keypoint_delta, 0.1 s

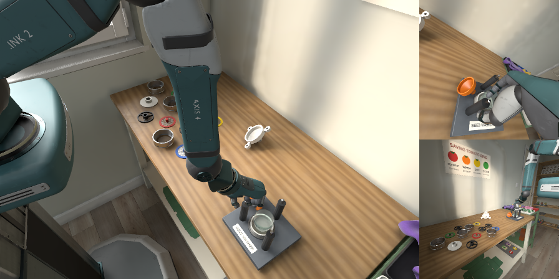R 103 611 339, 0 100 0, 100 0 3, 21, tips 15 22 124, 15 72 125, 6 44 74. Camera 718, 0 72 69, 100 0 0

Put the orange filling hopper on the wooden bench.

R500508500496500500505500500t500500500i500501500m501500500
